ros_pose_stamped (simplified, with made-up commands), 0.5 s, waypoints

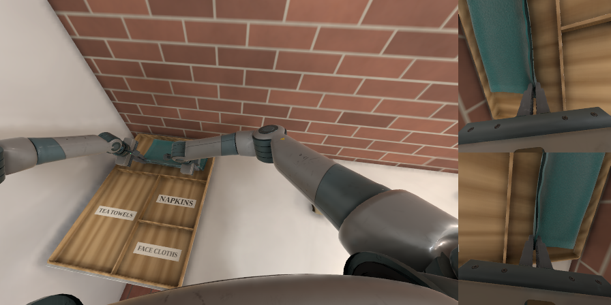R 644 107 838, 34 -9 -94, 90 -24 35, 8. L 725 401 837, 34 -9 -94, -90 25 -35, 7. Base. Head -7 51. Camera 133 -6 1575, 63 -7 -78, -11 -99 0
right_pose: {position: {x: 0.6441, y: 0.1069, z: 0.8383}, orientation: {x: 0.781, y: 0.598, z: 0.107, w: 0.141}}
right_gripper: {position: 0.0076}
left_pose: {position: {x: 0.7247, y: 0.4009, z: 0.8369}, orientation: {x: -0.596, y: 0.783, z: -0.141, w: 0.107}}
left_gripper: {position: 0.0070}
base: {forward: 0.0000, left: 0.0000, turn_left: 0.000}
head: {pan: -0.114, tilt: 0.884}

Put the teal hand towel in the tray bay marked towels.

right_pose: {position: {x: 0.6422, y: 0.1072, z: 0.8380}, orientation: {x: 0.782, y: 0.599, z: 0.105, w: 0.140}}
right_gripper: {position: 0.0053}
left_pose: {position: {x: 0.7183, y: 0.4029, z: 0.8363}, orientation: {x: -0.596, y: 0.784, z: -0.139, w: 0.106}}
left_gripper: {position: 0.0043}
